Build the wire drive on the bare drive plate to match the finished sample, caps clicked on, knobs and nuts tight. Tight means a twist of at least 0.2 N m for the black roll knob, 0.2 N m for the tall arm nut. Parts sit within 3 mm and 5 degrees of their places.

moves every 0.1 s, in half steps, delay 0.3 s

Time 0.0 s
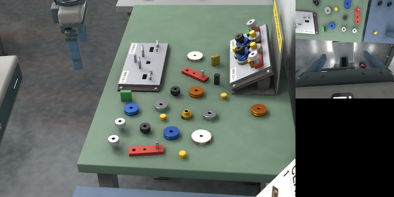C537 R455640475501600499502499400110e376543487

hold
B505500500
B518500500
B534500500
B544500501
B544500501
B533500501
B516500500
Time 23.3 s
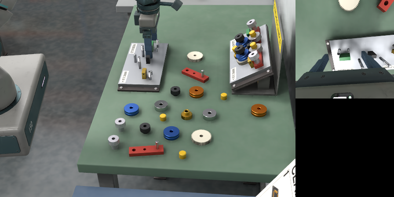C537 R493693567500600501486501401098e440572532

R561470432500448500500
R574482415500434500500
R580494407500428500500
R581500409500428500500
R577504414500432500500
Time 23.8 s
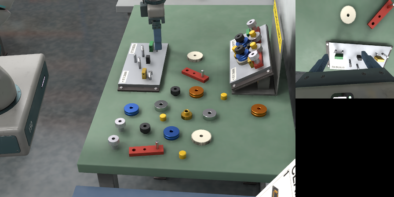C537 R502682557501600500514500401098e443568521

R567510423500440500500
R551512441501454498500
R534514462501468498500
R518508481500484500500
hold
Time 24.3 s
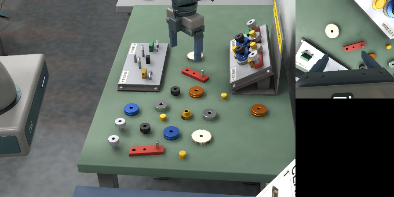C537 R522684534500600500569500427098e455574506

hold
hold
hold
R500502500
R500514500
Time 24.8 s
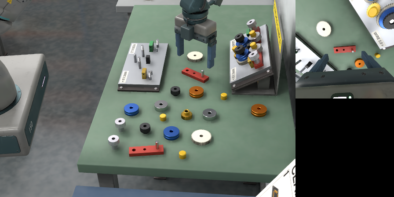C537 R524685531500600500574500432098e457575505

R498528499
R498540499
R500544500
R500542500
R500534500
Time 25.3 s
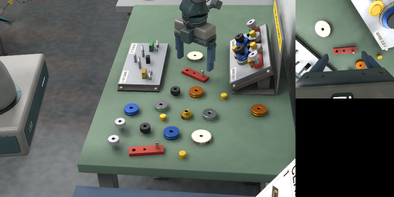C537 R524691531500600500573500432098e459578505

R498524499
R500514500
R501508498
hold
hold
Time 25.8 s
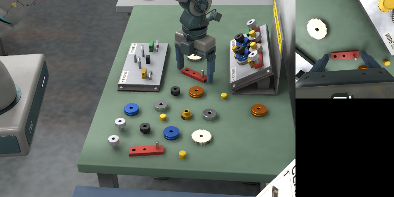C537 R524697531500600500573500432098e462581506

hold
R500500500500500500477
hold
hold
hold
R499494502
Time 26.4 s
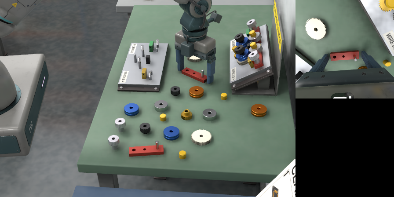C537 R524698531500600500573500432083e462582506

R495470507500504500500
R485444516500514500490
R462432541500538500500
R439436568500560500500
R424452588500576500500
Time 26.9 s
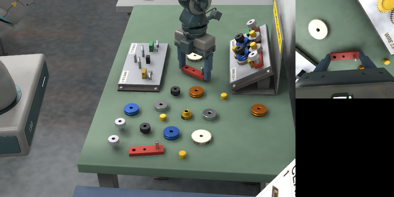C537 R523692533501600501571500429082e459578506

R418470592500582500500
R420488589499580502500
R426500583499574502500
R446516560500556500500
R466524536500534500500
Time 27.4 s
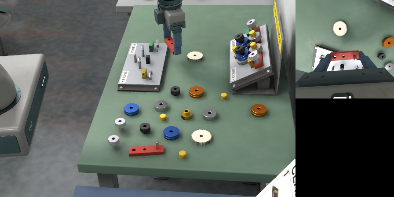C537 R505682553501600501515501401082e443568521

R486520514500516500500
hold
hold
hold
hold
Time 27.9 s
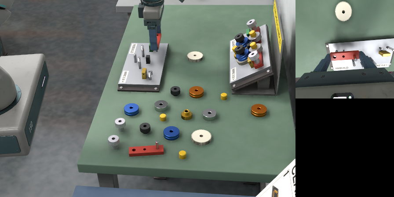C537 R497686562501600500486500401082e439569528

R500500500
R500502500
R500506500501500503500
R501508498
R501510498
R500512500
R500512500
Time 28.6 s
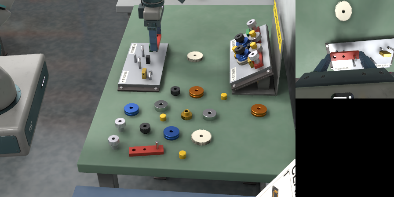C537 R497687562500600501487501401082e440570528

R500512500
R500512500
R500512500
R500512500
R500510500
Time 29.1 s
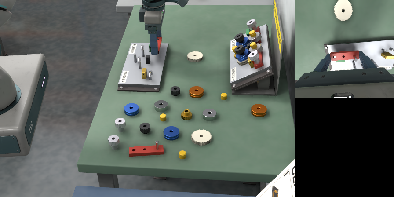C537 R497690562500600501487501401082e441571529

R500512500
R500512500
R501512498
R501510498
hold
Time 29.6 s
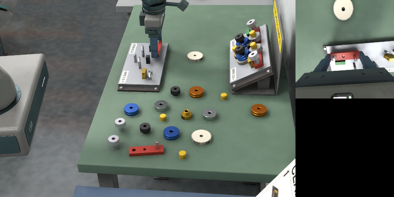C537 R497693562500600501487501401082e443573530

R500502500
hold
hold
R500502500500500500515
hold
hold
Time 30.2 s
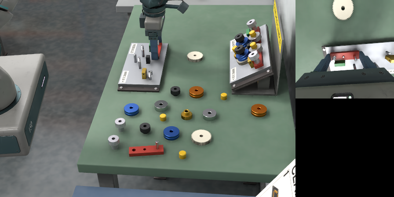C537 R497694562500600501487501401082e443573530

hold
R500490500
R500466500
R500446496500502500500
R497444480500508500500
R496458455500516500500
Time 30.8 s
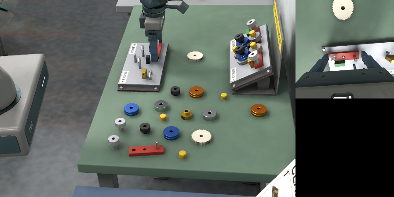C537 R497693562500600501487501401097e442572529

R495472421500530500500
R493482394500540500500
R492490379499544502500
R491494376499546502500
R491496376500546500500
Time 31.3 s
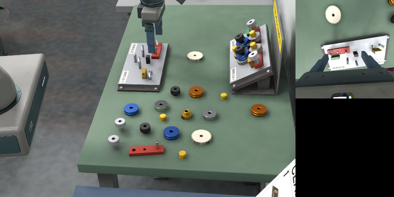C537 R496682551501600501471501404097e436563521

R489498375500546500500
R490500373498548499500
R492500374499548502500
R491500376499546502500
R489502375500546500500
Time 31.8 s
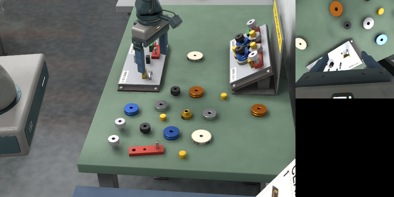C537 R494681519500600501436501423097e434558509

R491504376498546499500e506498468
R491504376500546500500
R493506377500546500500
R492506379500546500500
R492506385497544501500
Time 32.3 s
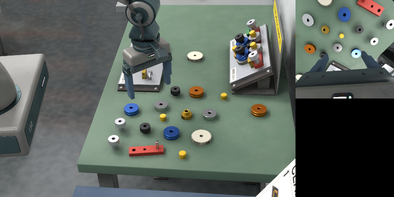C537 R492681487501600501410501456097e435556499

R492508400497538501500
R495510425500528500500
R496510451500518500500
R498506478
hold
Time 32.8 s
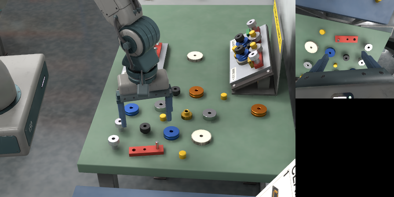C537 R490683458501600500400501492097e440559489

hold
hold
R499514497
R497530497
R497542497
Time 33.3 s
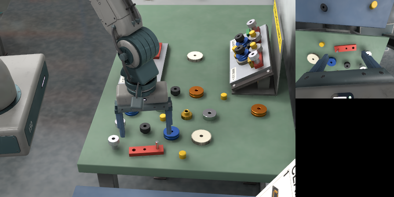C537 R489684454501600500400501497097e441560488

R499546497
R498544499
R498536499
R499524502
R500516500
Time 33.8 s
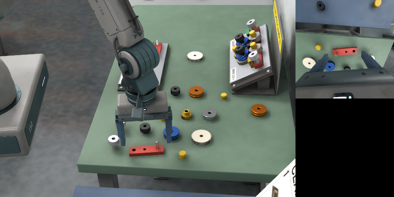C537 R489694453500600500400500497097e447564485

R500508500
hold
hold
hold
hold
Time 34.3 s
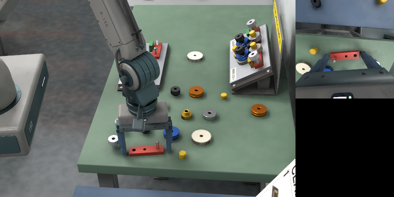C537 R489698453501600501400501497097e450566484

R500500500500498500477
hold
R500500500500500500500
hold
R500486504500498500500
R500464511500494500500
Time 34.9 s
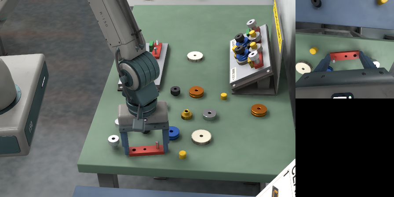C537 R489698453501600501400501497082e450566484

R500446537500482500500
R503444574500462500500
R506454604500448500500
R507466619500440500500
R506476621500438500500
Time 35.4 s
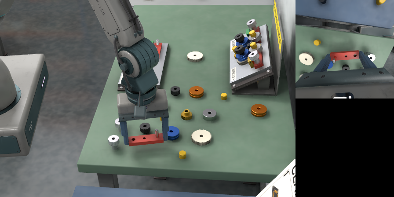C537 R489689461501600501401501483082e443561489

R505480623500436500500
R506486625500436500500
R506490625500436500500
R507494623500436500500
R507496623500436500500
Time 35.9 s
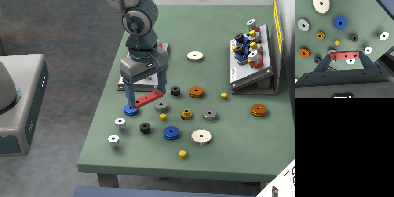C537 R491682495501600500429500430082e434556500

R508502621500438500500
R506508614502442501500
R504514592502452501500
R504520562501468498500
R502520533501482498500
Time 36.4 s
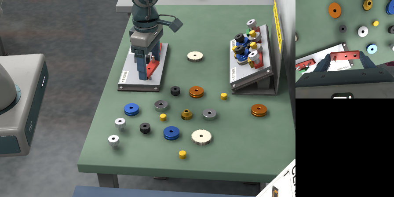C537 R493683526500600500475500403082e435558510

hold
R499502502
hold
R500500500
hold
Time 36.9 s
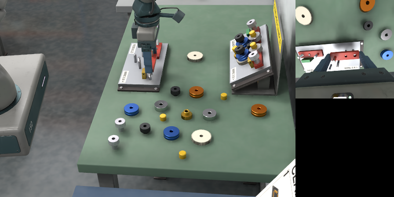C537 R493686532501600500487500401082e437561513

R501502498501500503500
R499506497
R499510497
R500512500
R500510500
R500512500
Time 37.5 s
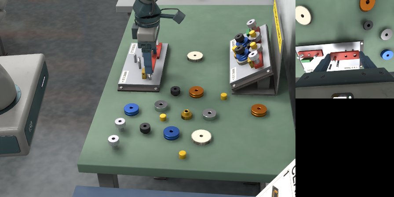C537 R493687532500600501487501401082e438562513

R498512499
R500512500
R500512500
R500512500
R500512500
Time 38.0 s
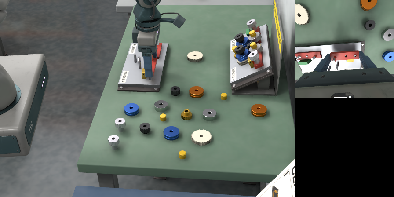C537 R493690532500600501487501401082e440563514

R500510500
R500512500
R500512500
hold
R500502500
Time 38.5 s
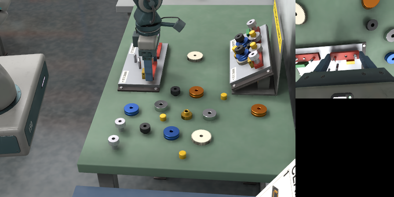C537 R493693532500600501487501401082e442565515

R500502500500500500500
hold
R500502500500500500513
hold
R500498500
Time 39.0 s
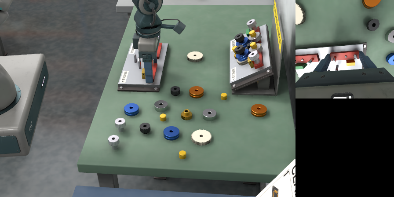C537 R493694532500600500487500401082e442565515

R501480498
R500456500
R509446506
R520452514
R547470534
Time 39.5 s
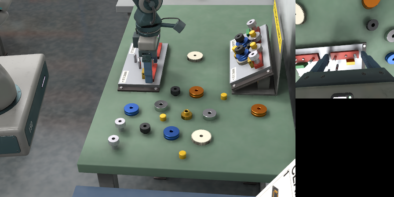C537 R493690532500600500487500401095e440563514

R574484553
R590496566
R595502570
R590508566501500498500
R584512559
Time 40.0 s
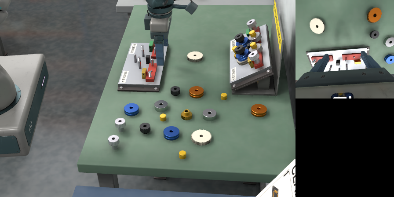C537 R509683544500600500487500401095e443567518

R565516547
R547518534501500498500
R525512518
hold
R500500500
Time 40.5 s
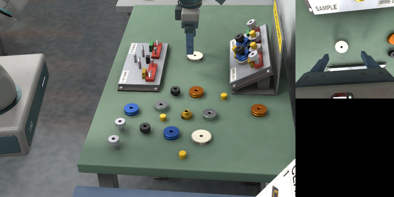C537 R525686556500600500487500401095e455582526

hold
R500502500500500500466
R500514500
R498530499
R498544499
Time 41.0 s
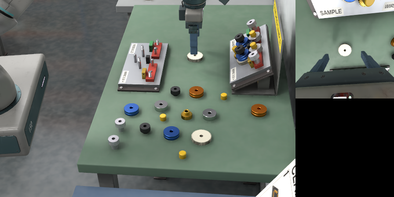C537 R526687556501600500487501401075e456584526

R500546500
R500538500
R500526500
R498512499
hold
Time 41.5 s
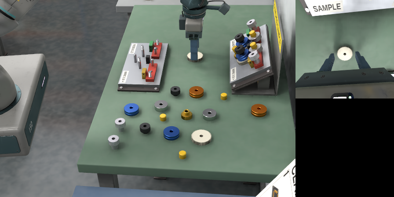C537 R526696556501600500487500401061e458588528

R500500500
hold
R501500498500500500477
hold
hold
hold
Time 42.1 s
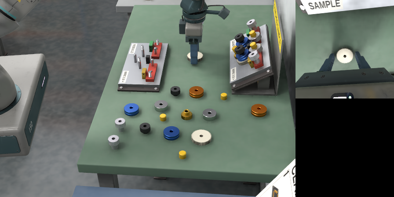C537 R526698556501600500487501401047e459589528

R500498500
R496476500
R487446501500500500490
R459426501
R423422499
R393436498
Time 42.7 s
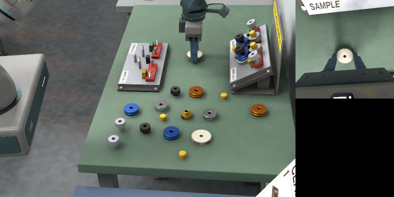C537 R524691556501600501486501401046e457586527

R380454500
R378476499
R384492499
R410510499
R442522499
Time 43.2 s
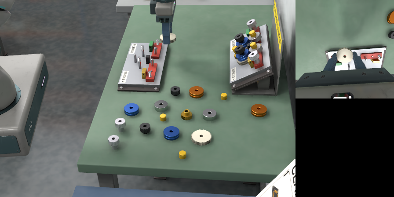C537 R500679557501600501487501401046e438566524

R475522499
R491510501500500500500
hold
hold
hold
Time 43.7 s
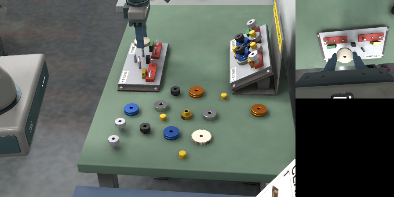C537 R486682557501600500487501401046e432562524

R500502500
R499506502
R499510504
R499512502
R500512500
R500512500
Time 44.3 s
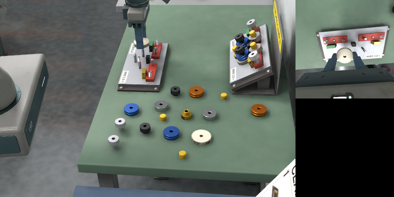C537 R486683557501600500487501401046e432562524

R500514500
R498512499
R498510499
R500512500
R500512500
